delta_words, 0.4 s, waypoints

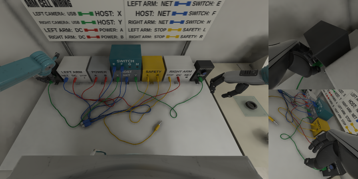R 359 373 245, 0 100 0, -77 0 64, 28, tips 16 25 124, 24 68 125, 7 69 125. L -506 496 410, -2 99 16, 100 3 -2, 11, tips 15 -34 124, 23 -60 125, 6 -60 125. Base. Head 0 55. Camera 547, 0 82 57, 100 0 0

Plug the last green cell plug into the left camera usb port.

R right 0 close 1t500500500i500500500m500500500 L right 4 away 16 tipaway 1 ccw 2 close 11t506467485i497518493m499513494 B500500500
